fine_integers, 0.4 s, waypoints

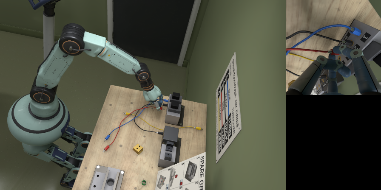R 553 39 56, 45 -7 -89, 88 -14 46, 17, tips 0 28 101, 11 1 144, -11 2 144. Camera 453 -812 1137, 1 65 -76, 99 10 10
55285,3876,5559,20907,17882,4322,1743,0,2832,10051,1063,120,14393,-1094,202,14379

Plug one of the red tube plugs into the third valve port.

56385,3931,5186,21039,17736,4279,1472,0,2827,10108,-840,-80,13338,882,27,13273
